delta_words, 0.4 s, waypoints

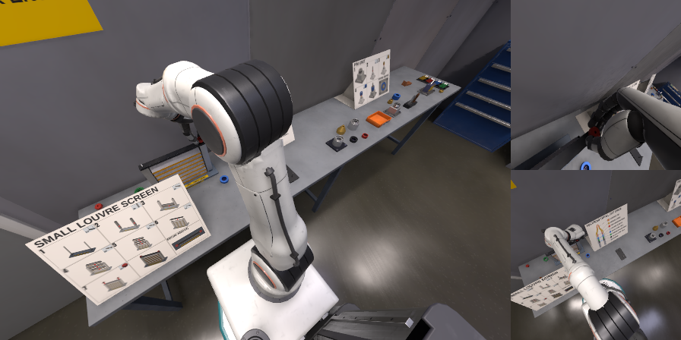R -244 545 602, 0 100 0, 44 0 90, 18, tips 22 48 177, 33 84 178, 9 89 178, -15 61 80, -31 59 72. Base. Head -34 52. Camera 778, 0 79 62, 100 0 0

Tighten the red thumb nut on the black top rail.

R right 1 away 1 cw 22 close 15t500517495i499493498m500490496r500500500l501500500 B500500500
